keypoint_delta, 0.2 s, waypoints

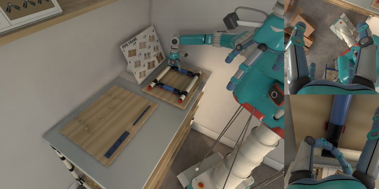R 249 764 1111, 6 100 -4, -92 4 -39, 0, tips 0 -7 109, 95 0 109, 0 6 109, -93 0 111. L 248 225 291, 0 100 0, -45 0 89, 126, tips 0 73 123, 73 0 123, 0 -73 123, -73 0 123. Base. Camera 1616, 0 70 72, 100 0 0

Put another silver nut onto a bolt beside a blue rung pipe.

R500498500508498495494500505t500497502i501500499m500504503r497500497 L500500500 B500500500
